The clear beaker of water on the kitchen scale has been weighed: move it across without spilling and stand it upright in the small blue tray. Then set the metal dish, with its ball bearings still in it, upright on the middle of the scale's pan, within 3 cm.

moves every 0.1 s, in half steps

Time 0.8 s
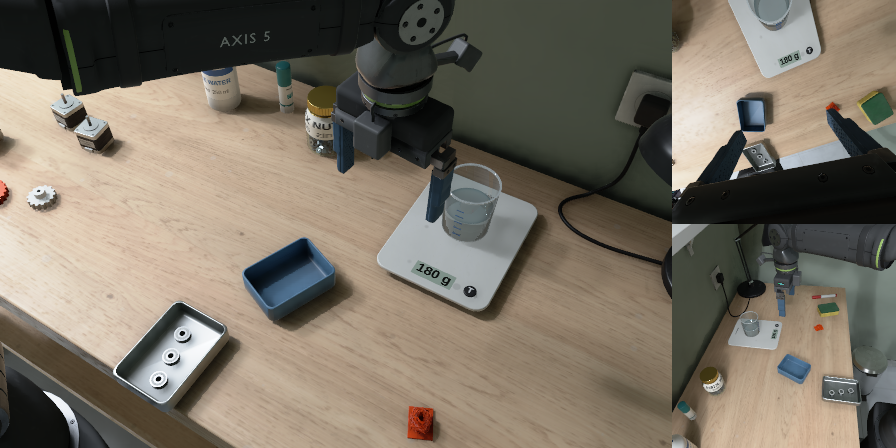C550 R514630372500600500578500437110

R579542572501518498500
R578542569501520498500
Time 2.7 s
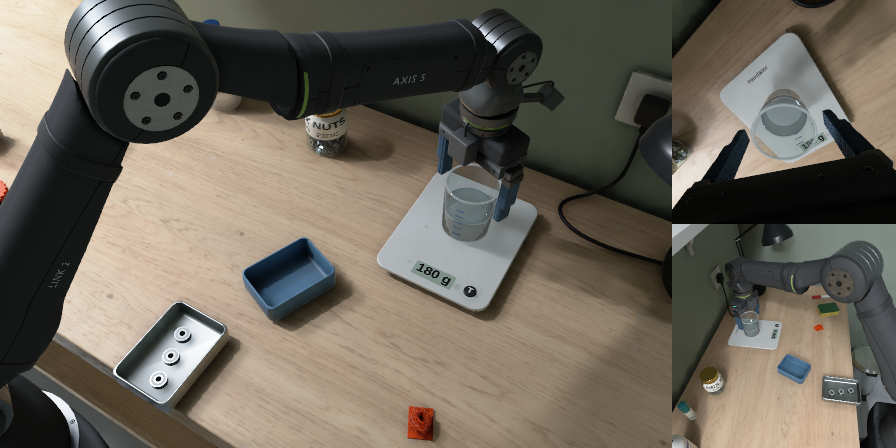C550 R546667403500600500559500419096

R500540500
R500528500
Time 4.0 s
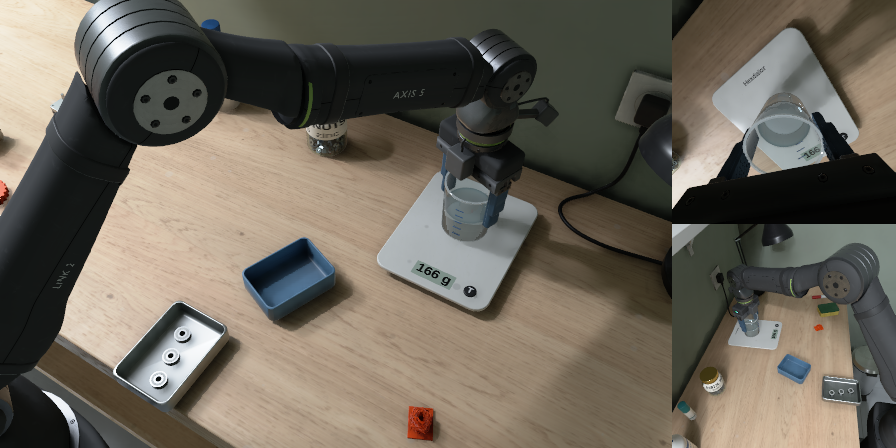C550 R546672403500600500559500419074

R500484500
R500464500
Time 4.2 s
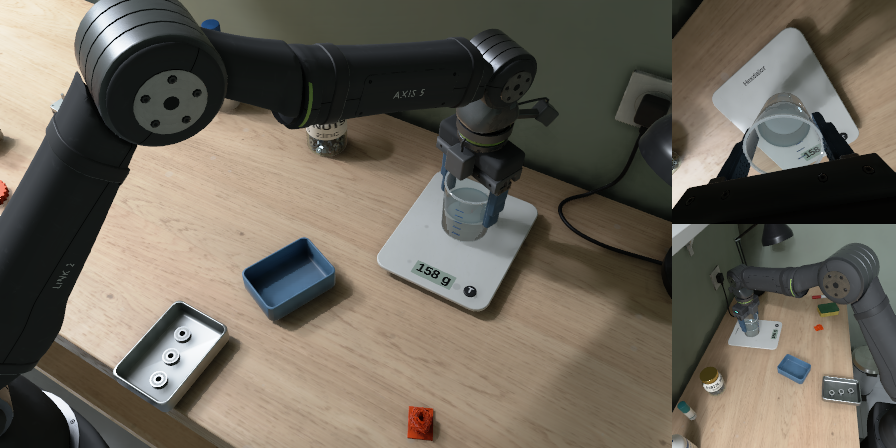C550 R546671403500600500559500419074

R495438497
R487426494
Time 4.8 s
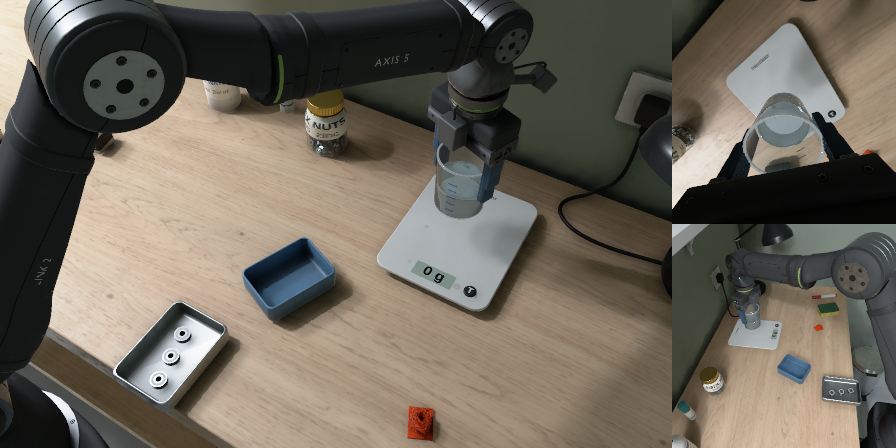C550 R542657401500600500559500419074

hold
hold
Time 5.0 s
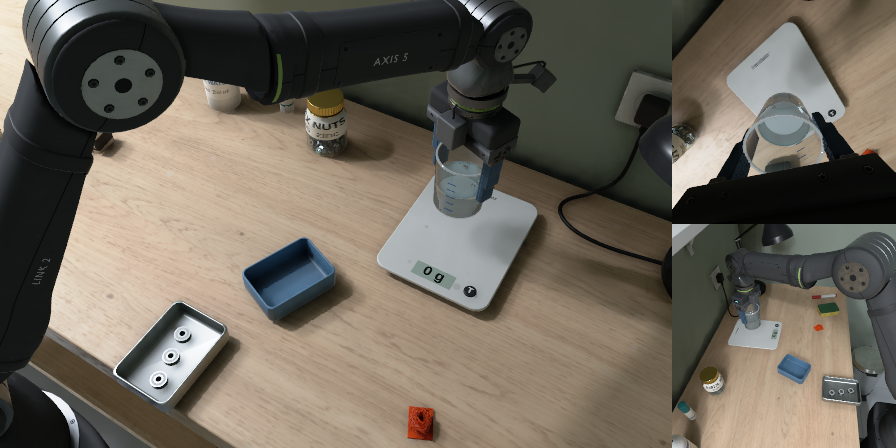C550 R541656401500600500559500419074

R489500495
R474500490
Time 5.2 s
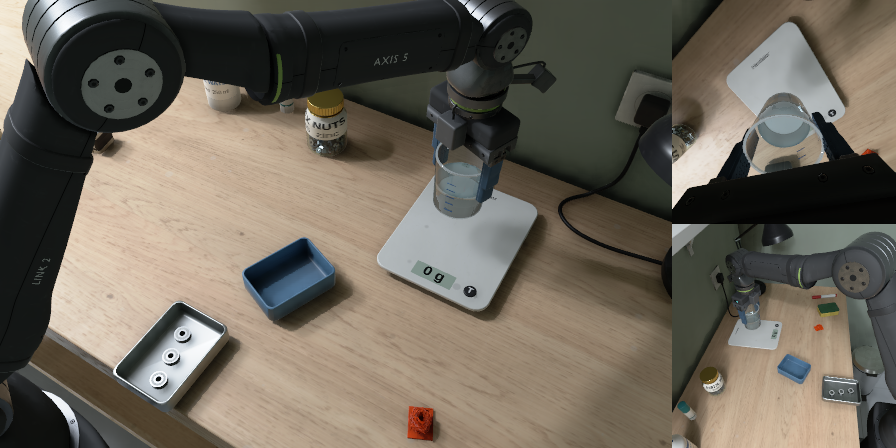C550 R541657401500600500559500419074

R455498484
R439498479
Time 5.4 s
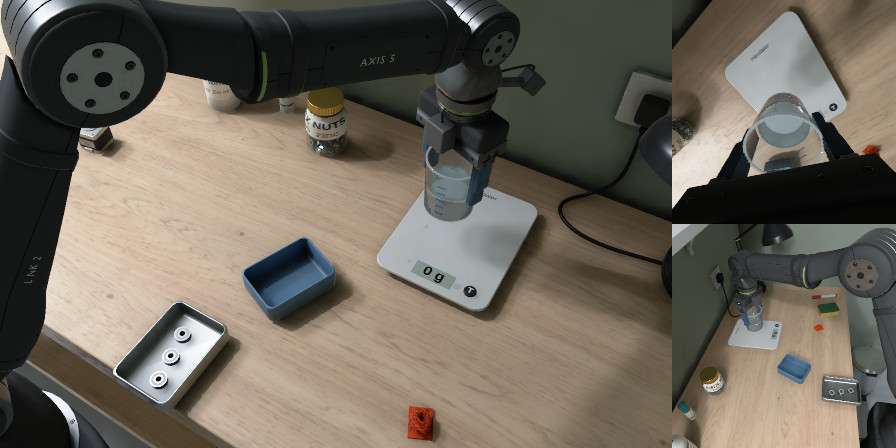C550 R537657399500600500559500419074

R419498469
R406500465
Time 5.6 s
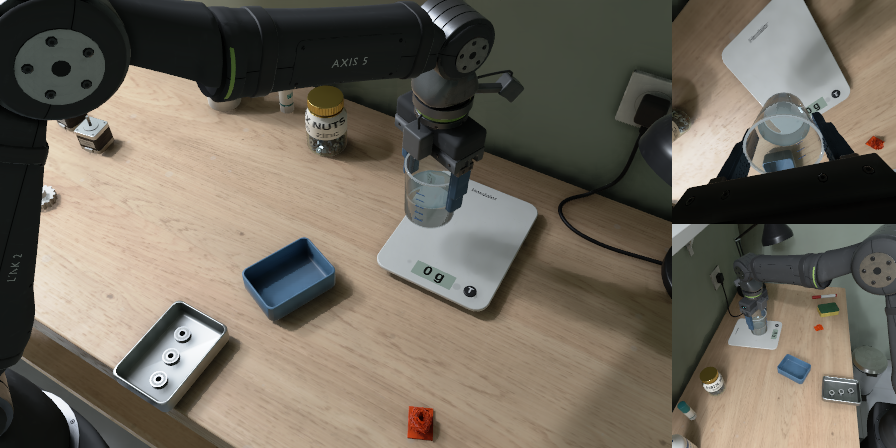C550 R529657396500600500559500419074

R400500463
R396500463
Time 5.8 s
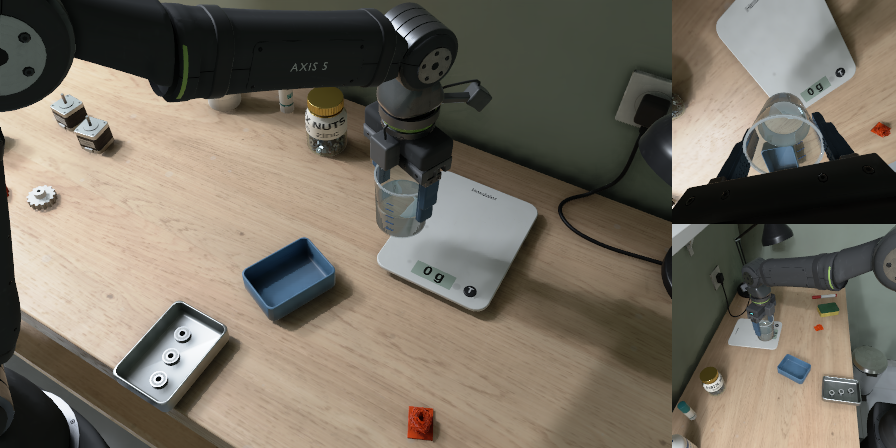C550 R518657392501600500559500419074

R400502463
R399502462
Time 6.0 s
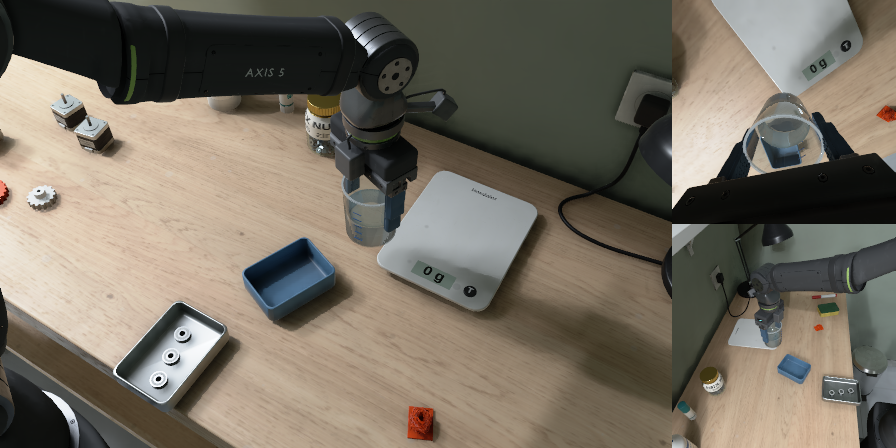C550 R508657389501600500559500419074

R400506463
R404510465
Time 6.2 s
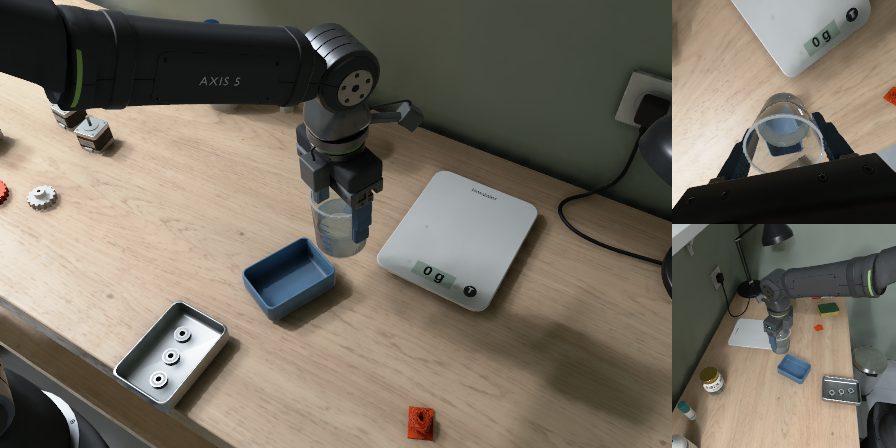C550 R498658385501600500559500419074

R418516469
R437520475
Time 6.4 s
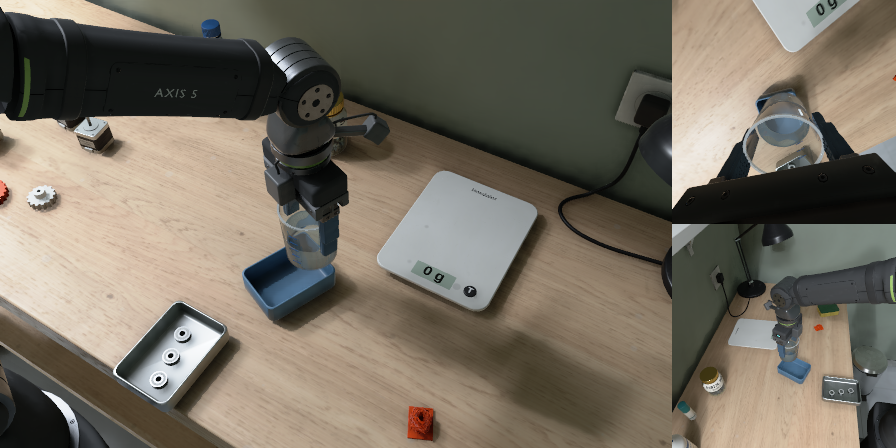C550 R489659381501600500559500419074

R460524486
R479522493
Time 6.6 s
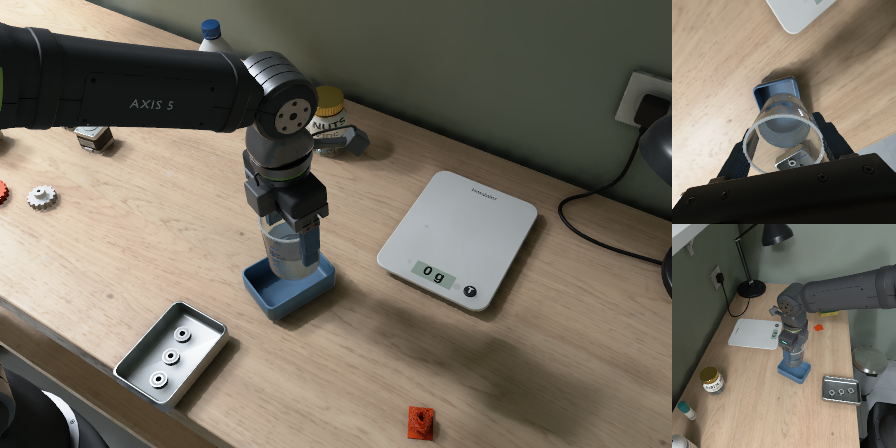C550 R485661380500600500559500419074

R492514498
hold
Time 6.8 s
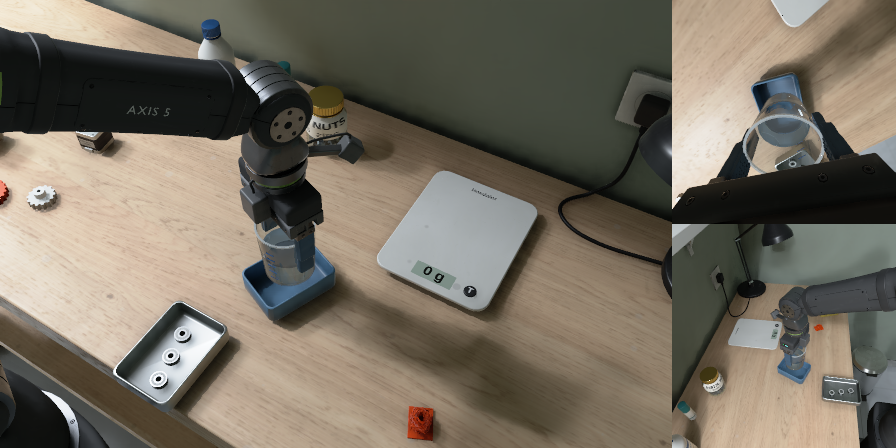C550 R483664379500600500559500419074

hold
hold
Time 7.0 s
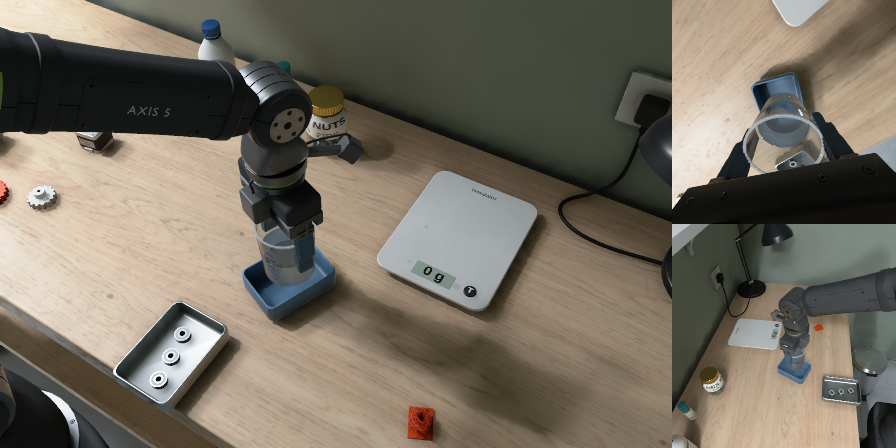C550 R483664379500600500559500419074

hold
R497506503
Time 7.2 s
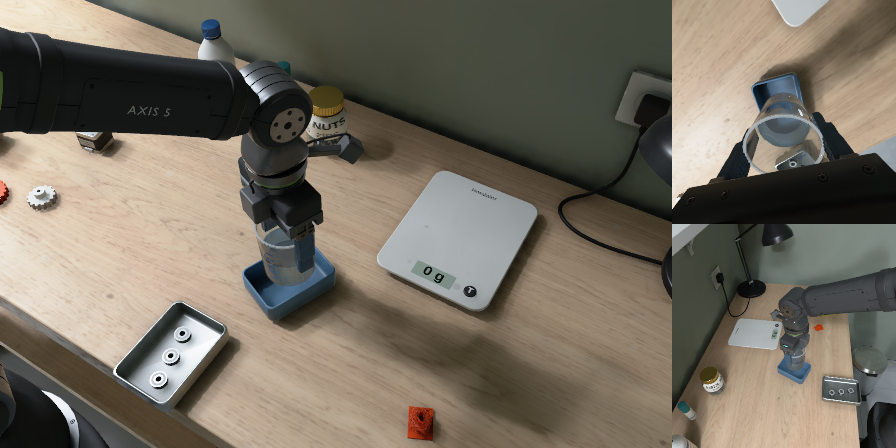C550 R483664379500600500559500419074

R494516504
R496528505
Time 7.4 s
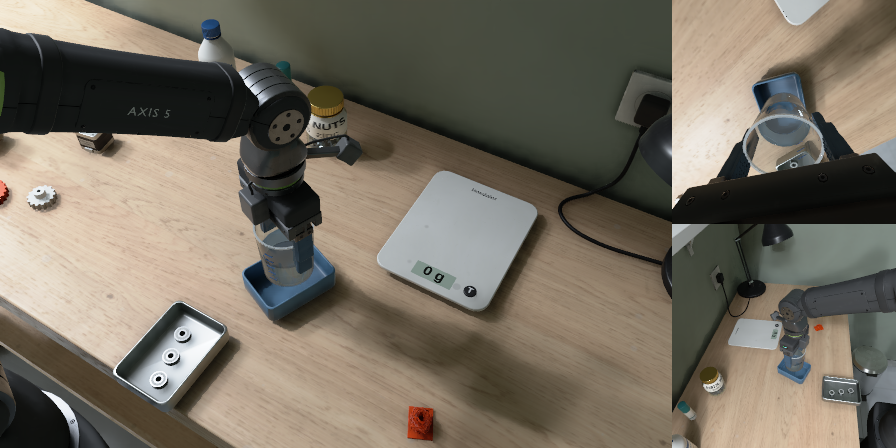C550 R483665380500600500559500419074

R499536502
R500538500
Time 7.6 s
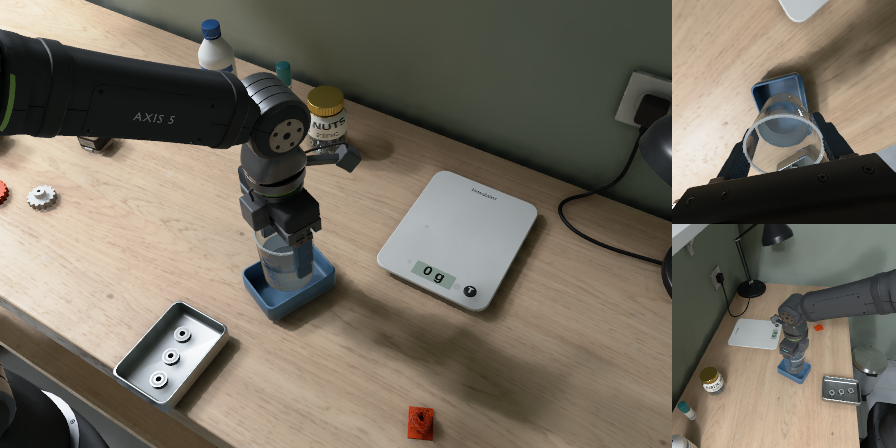C550 R483669380500600500559500419074

R498532499
R500526500
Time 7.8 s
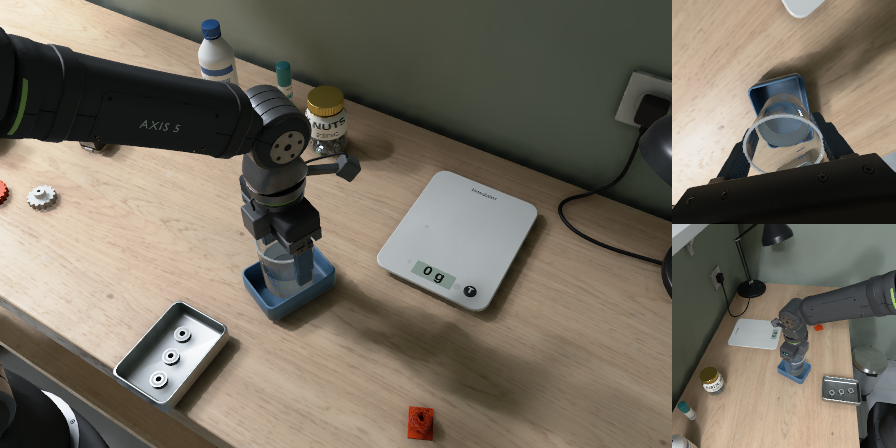C550 R482673380500600500559500419074

R500518500
R500508500
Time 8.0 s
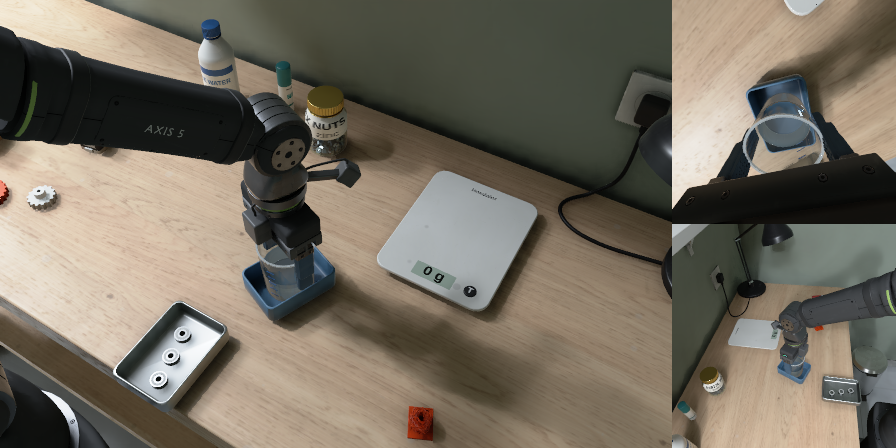C550 R482675380500600500559500419074

R500502500
hold
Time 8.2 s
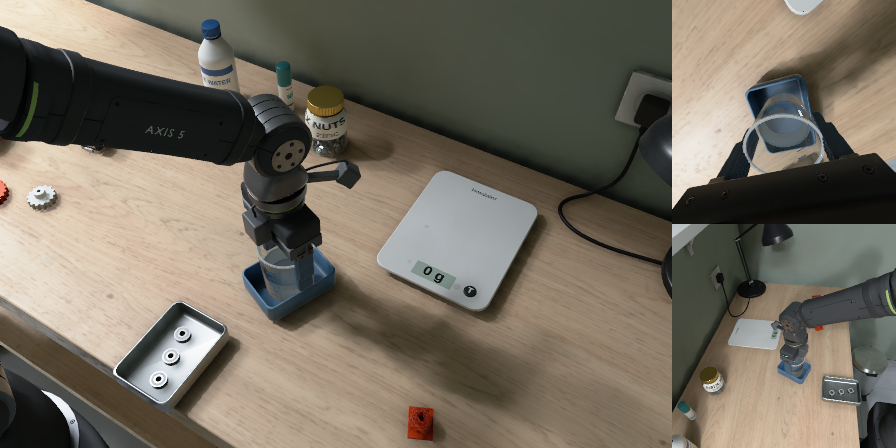C550 R482675380500600500559500419074

hold
R500502500500500500514
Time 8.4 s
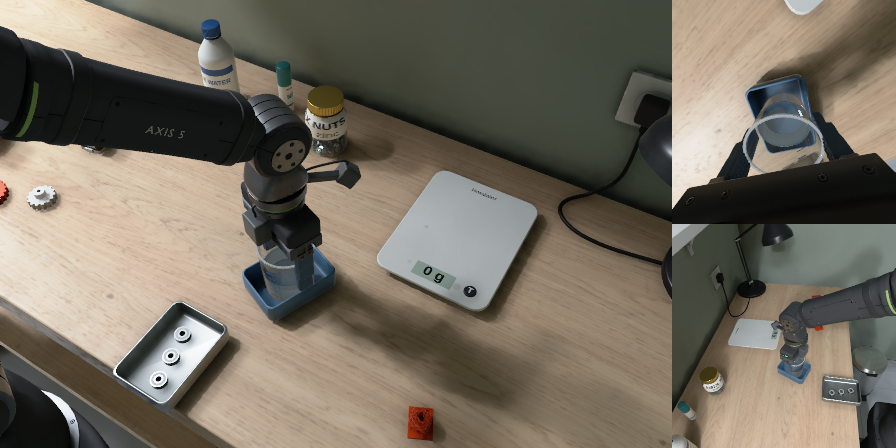C550 R482675380500600500559500419074

hold
hold
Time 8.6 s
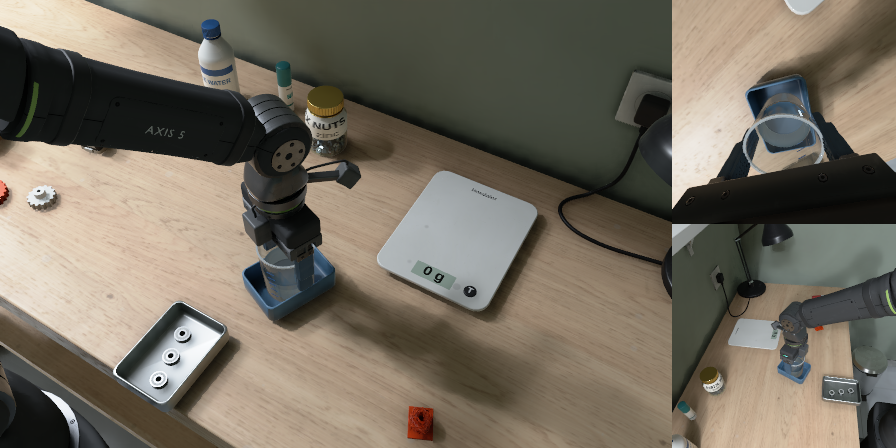C550 R482675380500600500559500419074

hold
hold
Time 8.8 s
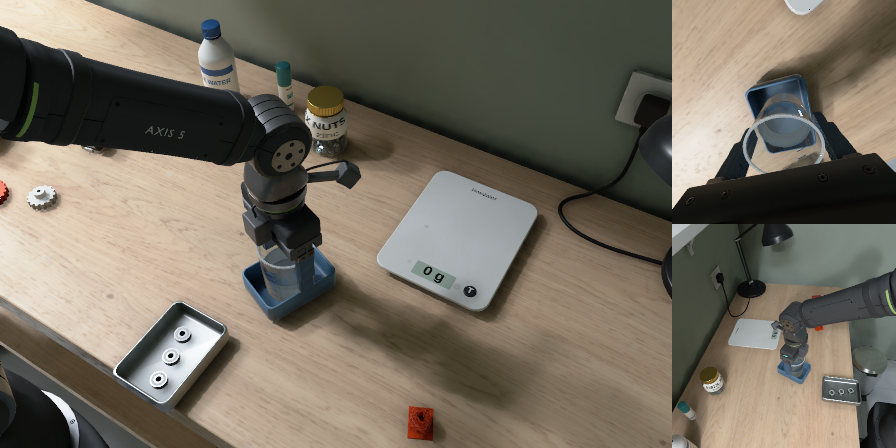C550 R482675380500600500559500419088

hold
hold
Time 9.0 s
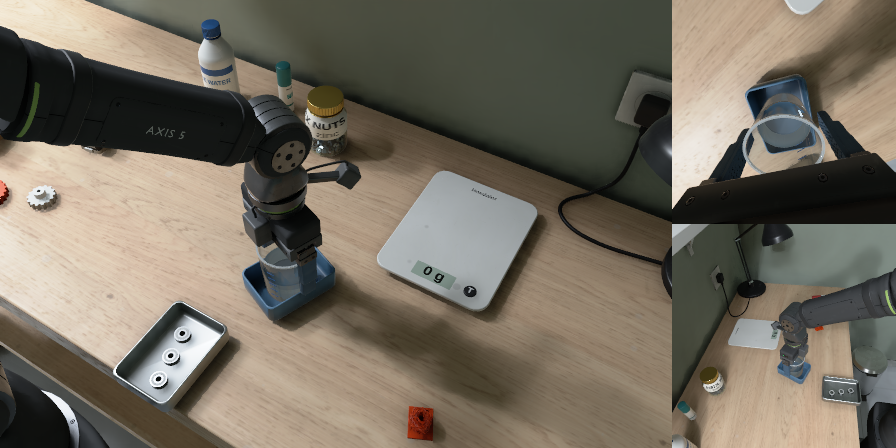C550 R482675380500600500559500419088

hold
R498486499500500500522
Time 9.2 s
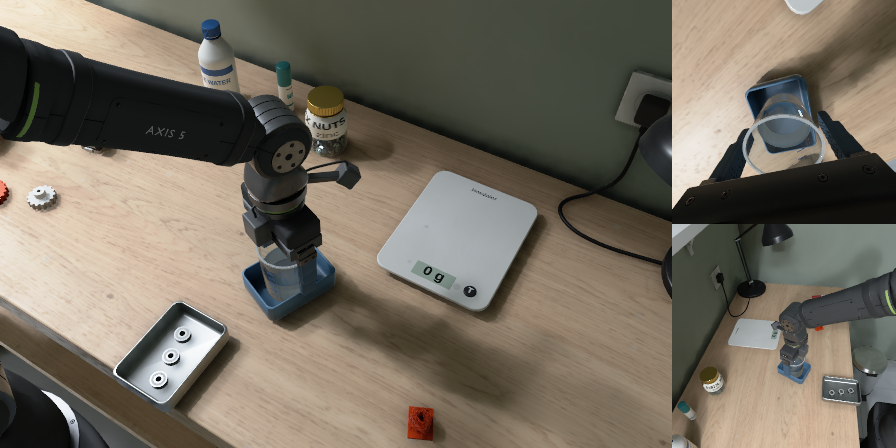C550 R482675380500600500559500419088

R495470496
R481452485499496502500
